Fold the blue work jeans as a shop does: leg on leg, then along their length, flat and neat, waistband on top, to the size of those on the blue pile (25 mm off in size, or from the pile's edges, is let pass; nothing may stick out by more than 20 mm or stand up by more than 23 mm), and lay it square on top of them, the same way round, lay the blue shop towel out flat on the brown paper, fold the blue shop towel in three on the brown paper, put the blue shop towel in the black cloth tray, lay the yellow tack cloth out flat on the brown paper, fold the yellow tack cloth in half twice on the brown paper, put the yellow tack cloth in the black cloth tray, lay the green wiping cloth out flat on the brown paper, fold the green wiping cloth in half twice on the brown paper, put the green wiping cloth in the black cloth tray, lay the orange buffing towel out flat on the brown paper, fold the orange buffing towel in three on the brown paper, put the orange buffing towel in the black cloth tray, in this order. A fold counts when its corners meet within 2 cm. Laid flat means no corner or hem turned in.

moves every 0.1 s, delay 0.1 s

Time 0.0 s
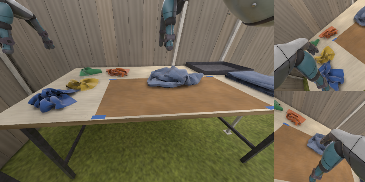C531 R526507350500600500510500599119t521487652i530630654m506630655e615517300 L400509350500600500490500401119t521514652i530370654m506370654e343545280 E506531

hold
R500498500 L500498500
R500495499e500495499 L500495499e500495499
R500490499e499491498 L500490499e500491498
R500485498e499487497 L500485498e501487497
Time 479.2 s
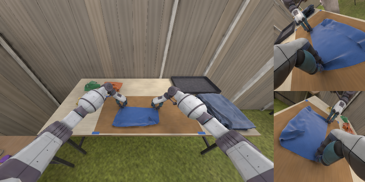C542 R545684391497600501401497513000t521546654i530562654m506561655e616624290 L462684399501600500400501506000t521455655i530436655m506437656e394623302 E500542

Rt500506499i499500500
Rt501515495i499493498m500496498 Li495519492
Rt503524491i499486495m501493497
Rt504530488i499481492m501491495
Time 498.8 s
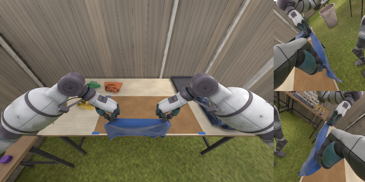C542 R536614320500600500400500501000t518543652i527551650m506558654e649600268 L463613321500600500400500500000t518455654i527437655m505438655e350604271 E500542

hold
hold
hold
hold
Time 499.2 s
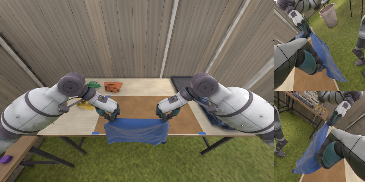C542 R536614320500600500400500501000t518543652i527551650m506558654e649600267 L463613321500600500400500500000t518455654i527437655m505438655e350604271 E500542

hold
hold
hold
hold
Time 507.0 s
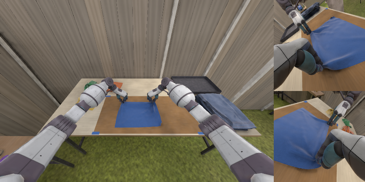C542 R536677407500600500400500501000t518543652i527551650m506558654e600618308 L463676407500600500400500500000t518455654i527437655m505438655e398619308 E500542

R500510502 L500509502
R500509502 L501508502
R500509502 L501508502
R500509501 L501509502
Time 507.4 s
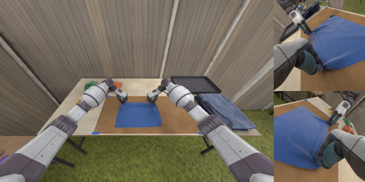C542 R536681408500600500400500500000t518543652i527551650m506559654e598618308 L463680408500600500400500500000t518455654i527437655m505438655e399619309 E500542

L500506501
R500501500
R500500500
L500500500
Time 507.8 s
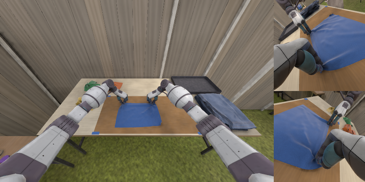C542 R536683408500600500400500501000t518543652i527551650m506559654e597619308 L463682409500600500400500500000t518455654i527437655m505438655e400620309 E500542

hold
hold
L500499500
R500499500
L500499500
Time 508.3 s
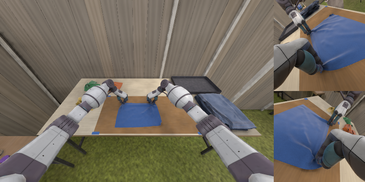C542 R536683408500600500400500501000t518543652i527551650m506559654e597619308 L463682409500600500400500500000t518455654i527437655m505438655e400620309 E500542

hold
hold
hold
R500503500 L500503500
R500505500 L500506500
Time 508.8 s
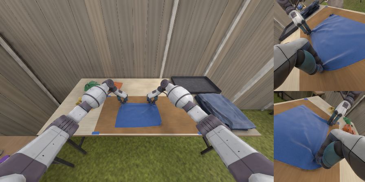C542 R536683408500600500400500501000t518543652i527551650m506559654e597619308 L463682409500600500400500500000t518455654i527437655m505438655e400620309 E500542

R500504500
hold
hold
hold
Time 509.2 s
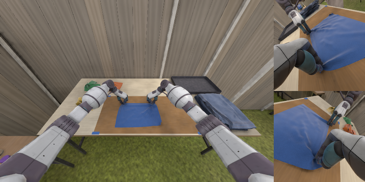C542 R536684408500600500400500501000t518543652i527551650m506559654e597619308 L463684409500600500400500500000t518455654i527437655m505438655e401620309 E500542

R502502500 L498500500
R505502500t505515495i501498499m500499497 L496500500t506476491i502512495m501504496
R506501500t504499500i501515504m499515501 L494500501t504497497i502492501m501488500
R506500500t503483502i500535505m499528502 L494500501t504517499i503476500m501476500
R506500500t503478502i501536504m500534503 L494500500t503523500i501473499m501470501
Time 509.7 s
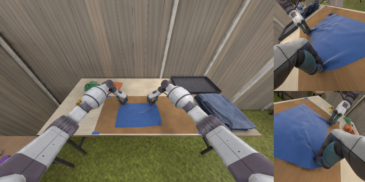C542 R537684408500600500400500501000t518544651i528553651m506562653e597619308 L462684409500600500400500500000t519453653i529435655m505435654e400620309 E500542

R505500500i502533500m500525500 L495500500t501525501i501474499m501478500
R504501500t500491500i503524496m501516498 L495500500t500512500i500487499m500490499
R505501500i503517496m501510498 L495500501i500497500
R506500500i502511497 L495500501
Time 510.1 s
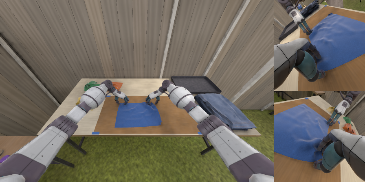C542 R540684408500600500400500501050t521524653i530593654m506594654e598619308 L459684409500600500400500500050t522477653i530406654m506407655e399620308 E500542

R505500500i500498501m500502500 L495500500
R503500500i499492503m499496501
Ri498491503m499494501 Lt500499500m500501500
Rm500494501 L500500500
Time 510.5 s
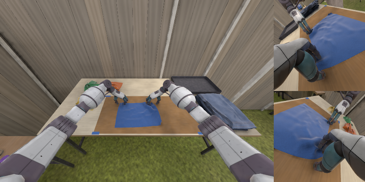C542 R542684408500600500400500500056t521523653i531598653m506599653e599619307 L458684409500600500400500500050t522478653i530407655m506407654e398619308 E500542

Ri499497500m500495500
Ri500498500m500497500
hold
hold
